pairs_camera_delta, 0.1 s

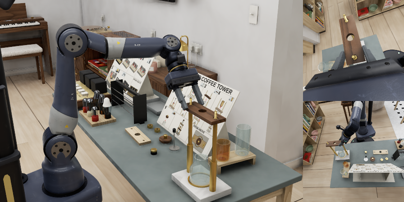R 139 10 1264, 34 90 -28, -88 20 -44, 55. Base. Camera 762, -2 -93 -36

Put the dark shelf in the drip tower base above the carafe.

position x=-1 y=+5 z=+1 rotation rx=-0.1 ry=+0.0 rz=+0.0 grip=-10 | base forward=+0 left=+0 turn_left=+0.0
